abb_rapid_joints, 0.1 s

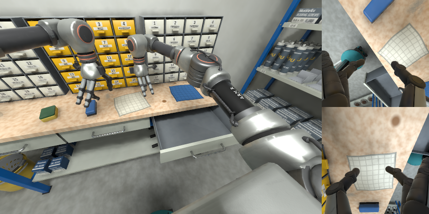R joints 99 12 -91 39 -85 98 20, 709 -122 961, 0 0 -100, -99 -13 0, 62, tips 0 -48 145, 23 103 129, 0 32 147, -23 103 129. L joints 115 16 -109 63 -63 91 0, 620 82 1022, 0 0 -100, 73 -68 -1, 64, tips 0 48 145, 23 -102 129, 0 -34 147, -23 -102 129. Torso joints 571. Base. Camera 129 -29 1308, 70 -26 -66, -35 -94 0
T_ROB_R: MoveAbsJ [99.3,11.5,-91.2,39.1,-84.6,97.7,20.4], vmax, fine, tool0;
T_ROB_R: g_MoveTo 62.3;
T_ROB_R: Set_thumb [0.0,-47.8,145.3];
T_ROB_R: Set_index [23.0,102.6,129.2];
T_ROB_R: Set_middle [0.0,32.2,146.6];
T_ROB_R: Set_ring [-23.0,102.6,129.2];
T_ROB_L: MoveAbsJ [115.2,15.7,-109.3,62.8,-63.2,91.4,0.1], vmax, fine, tool0;
T_ROB_L: g_MoveTo 63.6;
T_ROB_L: Set_thumb [0.0,47.6,144.8];
T_ROB_L: Set_index [23.0,-102.4,129.4];
T_ROB_L: Set_middle [0.0,-33.7,146.6];
T_ROB_L: Set_ring [-23.0,-102.4,129.4];
Set_torso [570.9];
Set_base [0.0,0.0,0.0];

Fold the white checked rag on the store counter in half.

T_ROB_R: MoveAbsJ [98.8,10.5,-91.4,37.3,-84.8,97.1,19.6], vmax, fine, tool0;
T_ROB_R: g_MoveTo 50.1;
T_ROB_R: Set_thumb [0.0,-38.8,145.3];
T_ROB_R: Set_index [23.0,102.6,129.3];
T_ROB_R: Set_middle [0.0,27.2,146.5];
T_ROB_R: Set_ring [-23.0,102.6,129.4];
T_ROB_L: MoveAbsJ [114.7,13.8,-111.8,60.1,-61.9,89.3,7.0], vmax, fine, tool0;
T_ROB_L: g_MoveTo 47.6;
T_ROB_L: Set_thumb [0.0,38.6,144.8];
T_ROB_L: Set_index [23.0,-102.2,130.1];
T_ROB_L: Set_middle [0.0,-26.0,146.6];
T_ROB_L: Set_ring [-23.0,-102.2,130.1];
Set_base [-0.2,0.0,0.0];
